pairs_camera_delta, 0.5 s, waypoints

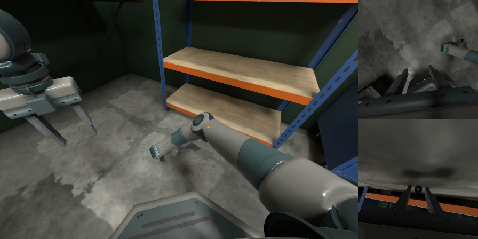R 43 160 914, 66 -8 75, -66 -53 53, 46. L -304 49 383, -1 72 69, 86 -35 38, 70. Base. Head -12 44. Camera 771, 0 -72 -70

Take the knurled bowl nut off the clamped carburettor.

R: position x=+0 y=+1 z=+0 rotation rx=+0.1 ry=+0.0 rz=+0.4 grip=-29 | L: position x=+0 y=+0 z=+1 rotation rx=+0.0 ry=-0.2 rz=+0.2 | base forward=+1 left=+0 turn_left=+0.0 | head pan=-0.4 tilt=+0.0
